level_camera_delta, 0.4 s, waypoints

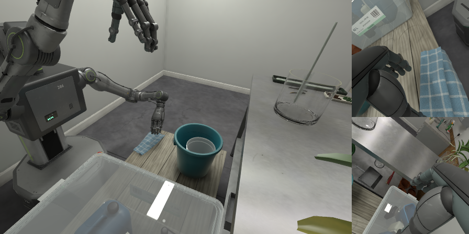R -116 108 537, 0 100 0, 92 0 -38, 114, tips 18 -13 147, 25 124 148, 5 125 149, -15 125 145, -33 123 122. L -90 827 1080, 0 100 0, 17 0 99, 101, tips 18 4 148, 25 -115 149, 5 -115 149, -15 -115 145, -32 -114 127. Camera 950, 4 55 83, 100 -8 0

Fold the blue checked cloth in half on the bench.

R500500500500500500500 L489548461500540500499t500500500i500500500m500500500r500500500l499497499
